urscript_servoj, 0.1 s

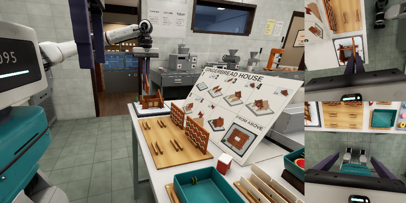R joints 122 5 -73 89 -56 107 -85, 303 36 1173, 0 0 -100, 0 -100 0, 128. L joints 119 64 -103 83 -79 104 -64, 467 437 1048, 0 -1 -100, -99 -13 0, 6. Torso joints 338. Camera 382 -320 1193, 15 93 -33, 99 -16 2
servoj([2.1377, 0.0866, -1.2807, 1.5616, -0.9805, 1.8651, -1.4913]) # right
rq_move(0) # right
servoj([2.0695, 1.1210, -1.8025, 1.4450, -1.3790, 1.8150, -1.1220]) # left
rq_move(243) # left
set_torso([0.338])

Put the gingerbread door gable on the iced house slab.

servoj([2.0556, 1.1566, -1.8064, 1.4333, -1.4045, 1.8063, -1.1711]) # left
rq_move(244) # left
